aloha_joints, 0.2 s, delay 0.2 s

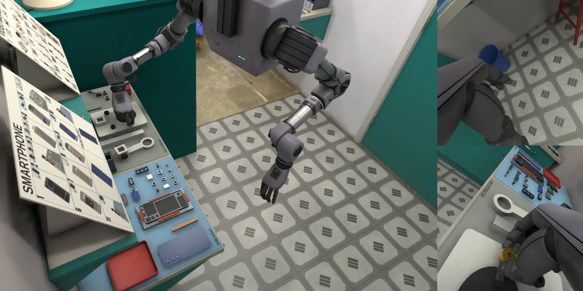R joints -17 42 114 70 -70 -57, 338 -337 897, -1 -1 -100, 38 93 -1, 18, tips 14 31 124, 22 63 126, 5 64 125, -11 40 62, -27 38 56. L joints -57 7 126 0 -51 0, 82 305 826, -33 10 -94, -94 8 34, 96, tips 15 12 123, 26 -105 124, 5 -106 125, -16 -106 122, -40 -102 103. Torso joints 569. Base. Camera 794 648 1857, -50 -47 -73, -72 69 5
[-1.002, 0.125, 2.200, -0.002, -0.897, 0.001, 1.00, 0.015, 0.012, 0.123, 0.026, -0.105, 0.124, 0.005, -0.106, 0.125, -0.016, -0.106, 0.122, -0.040, -0.102, 0.103, -0.291, 0.731, 1.995, 1.214, -1.227, -0.991, 0.18, 0.014, 0.031, 0.124, 0.022, 0.063, 0.126, 0.005, 0.064, 0.125, -0.011, 0.040, 0.062, -0.027, 0.038, 0.056, 0.569, 0.000, 0.000, 0.000]

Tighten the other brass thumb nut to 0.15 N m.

[-1.003, 0.122, 2.200, -0.005, -0.896, 0.000, 1.00, 0.015, 0.012, 0.123, 0.026, -0.105, 0.124, 0.005, -0.106, 0.125, -0.016, -0.106, 0.122, -0.040, -0.102, 0.103, -0.493, 0.517, 2.151, 0.479, -0.953, -0.050, 0.03, 0.017, 0.040, 0.122, 0.021, 0.055, 0.123, 0.005, 0.057, 0.123, -0.011, 0.041, 0.057, -0.027, 0.039, 0.053, 0.569, 0.000, 0.000, 0.000]
